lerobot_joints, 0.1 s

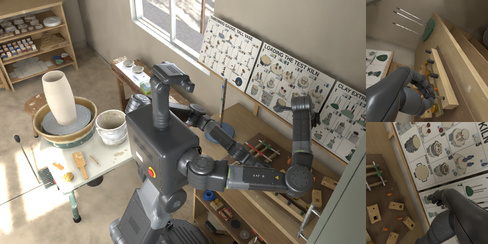R joints 90 48 -67 93 67 -86 7, 555 -278 345, 7 -33 -94, 89 45 -9, 96, tips 15 -12 123, 21 106 124, 4 106 125, -13 107 122, -28 104 102. L joints 61 -4 -90 87 21 -52 18, 406 -242 88, 48 -5 -87, -17 97 -16, 6, tips 15 -37 124, 24 -57 125, 6 -59 126, -10 -40 62, -21 -40 56. Torso joints 384. Base. Camera -471 -775 1315, 44 60 -67, 81 -59 0
{"right_j1.pos": 90.2, "right_j2.pos": 47.9, "right_j3.pos": -66.7, "right_j4.pos": 92.7, "right_j5.pos": 66.9, "right_j6.pos": -86.2, "right_j7.pos": 7.0, "right_grip.pos": 100, "right_thumb_x.pos": 15.0, "right_thumb_y.pos": -12.0, "right_thumb_z.pos": 123.1, "right_index_x.pos": 21.1, "right_index_y.pos": 105.7, "right_index_z.pos": 124.2, "right_middle_x.pos": 4.0, "right_middle_y.pos": 106.2, "right_middle_z.pos": 125.3, "right_ring_x.pos": -12.5, "right_ring_y.pos": 106.7, "right_ring_z.pos": 121.6, "right_little_x.pos": -28.2, "right_little_y.pos": 104.4, "right_little_z.pos": 102.2, "left_j1.pos": 60.7, "left_j2.pos": -4.3, "left_j3.pos": -90.1, "left_j4.pos": 87.1, "left_j5.pos": 20.9, "left_j6.pos": -52.2, "left_j7.pos": 17.8, "left_grip.pos": 6, "left_thumb_x.pos": 15.1, "left_thumb_y.pos": -36.5, "left_thumb_z.pos": 124.3, "left_index_x.pos": 24.2, "left_index_y.pos": -56.7, "left_index_z.pos": 125.1, "left_middle_x.pos": 6.4, "left_middle_y.pos": -58.6, "left_middle_z.pos": 125.6, "left_ring_x.pos": -9.7, "left_ring_y.pos": -40.2, "left_ring_z.pos": 61.9, "left_little_x.pos": -20.8, "left_little_y.pos": -39.9, "left_little_z.pos": 55.8, "t1.pos": 384.4, "forward.pos": 0.0, "left.pos": 0.0, "turn_left.pos": 0.0}

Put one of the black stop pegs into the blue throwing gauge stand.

{"right_j1.pos": 90.2, "right_j2.pos": 47.9, "right_j3.pos": -66.7, "right_j4.pos": 92.8, "right_j5.pos": 66.9, "right_j6.pos": -86.3, "right_j7.pos": 7.0, "right_grip.pos": 100, "right_thumb_x.pos": 14.9, "right_thumb_y.pos": -11.9, "right_thumb_z.pos": 123.1, "right_index_x.pos": 21.1, "right_index_y.pos": 105.6, "right_index_z.pos": 124.3, "right_middle_x.pos": 3.9, "right_middle_y.pos": 106.2, "right_middle_z.pos": 125.3, "right_ring_x.pos": -12.6, "right_ring_y.pos": 106.7, "right_ring_z.pos": 121.6, "right_little_x.pos": -28.2, "right_little_y.pos": 104.3, "right_little_z.pos": 102.2, "left_j1.pos": 62.5, "left_j2.pos": -4.2, "left_j3.pos": -88.7, "left_j4.pos": 89.2, "left_j5.pos": 23.0, "left_j6.pos": -54.6, "left_j7.pos": 17.2, "left_grip.pos": 0, "left_thumb_x.pos": 16.5, "left_thumb_y.pos": -48.8, "left_thumb_z.pos": 120.7, "left_index_x.pos": 22.5, "left_index_y.pos": -51.2, "left_index_z.pos": 123.5, "left_middle_x.pos": 5.7, "left_middle_y.pos": -52.0, "left_middle_z.pos": 122.9, "left_ring_x.pos": -9.7, "left_ring_y.pos": -40.2, "left_ring_z.pos": 59.4, "left_little_x.pos": -20.8, "left_little_y.pos": -39.6, "left_little_z.pos": 54.4, "t1.pos": 384.4, "forward.pos": 0.2, "left.pos": -0.1, "turn_left.pos": 0.0}
